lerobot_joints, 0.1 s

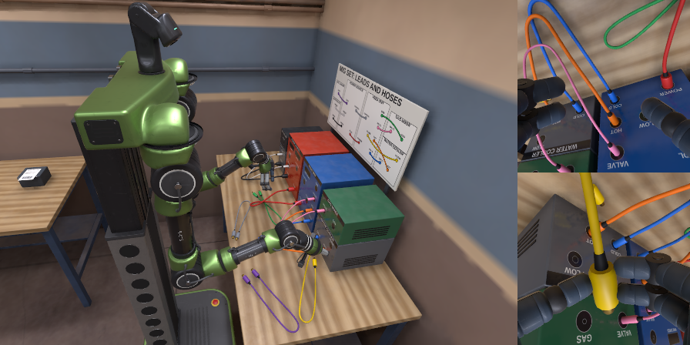R joints -4 -8 115 -7 -54 -119, 552 -134 197, 41 49 -77, -76 65 0, 15, tips 0 -16 128, 12 16 130, -12 16 130. L joints -5 -7 133 -30 -94 -120, 461 225 259, 24 -14 -96, 50 87 0, 60, tips 0 39 137, 12 -38 138, -12 -38 138. Torso joints 716. Base. Camera 145 -805 1061, 20 80 -56, 98 -21 4
{"right_j1.pos": -4.1, "right_j2.pos": -7.8, "right_j3.pos": 115.5, "right_j4.pos": -7.1, "right_j5.pos": -54.0, "right_j6.pos": -119.4, "right_grip.pos": 12, "right_thumb_x.pos": 0.0, "right_thumb_y.pos": -16.2, "right_thumb_z.pos": 128.1, "right_index_x.pos": 11.5, "right_index_y.pos": 15.6, "right_index_z.pos": 130.4, "right_middle_x.pos": -11.5, "right_middle_y.pos": 16.0, "right_middle_z.pos": 129.9, "left_j1.pos": -5.1, "left_j2.pos": -6.6, "left_j3.pos": 133.1, "left_j4.pos": -29.6, "left_j5.pos": -93.8, "left_j6.pos": -119.7, "left_grip.pos": 48, "left_thumb_x.pos": 0.0, "left_thumb_y.pos": 39.1, "left_thumb_z.pos": 137.0, "left_index_x.pos": 11.5, "left_index_y.pos": -38.1, "left_index_z.pos": 138.2, "left_middle_x.pos": -11.5, "left_middle_y.pos": -38.1, "left_middle_z.pos": 138.4, "t1.pos": 715.9, "forward.pos": 0.0, "left.pos": 0.0, "turn_left.pos": 0.0}

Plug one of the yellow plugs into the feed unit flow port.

{"right_j1.pos": -4.3, "right_j2.pos": -9.9, "right_j3.pos": 121.4, "right_j4.pos": -12.2, "right_j5.pos": -54.9, "right_j6.pos": -108.9, "right_grip.pos": 0, "right_thumb_x.pos": 0.0, "right_thumb_y.pos": -10.2, "right_thumb_z.pos": 125.1, "right_index_x.pos": 11.5, "right_index_y.pos": 10.0, "right_index_z.pos": 128.1, "right_middle_x.pos": -11.5, "right_middle_y.pos": 11.5, "right_middle_z.pos": 128.0, "left_j1.pos": -5.2, "left_j2.pos": -6.6, "left_j3.pos": 133.1, "left_j4.pos": -29.6, "left_j5.pos": -93.8, "left_j6.pos": -119.7, "left_grip.pos": 47, "left_thumb_x.pos": 0.0, "left_thumb_y.pos": 38.4, "left_thumb_z.pos": 136.6, "left_index_x.pos": 11.5, "left_index_y.pos": -37.5, "left_index_z.pos": 137.8, "left_middle_x.pos": -11.5, "left_middle_y.pos": -37.4, "left_middle_z.pos": 138.0, "t1.pos": 716.0, "forward.pos": 0.0, "left.pos": 0.2, "turn_left.pos": 0.0}
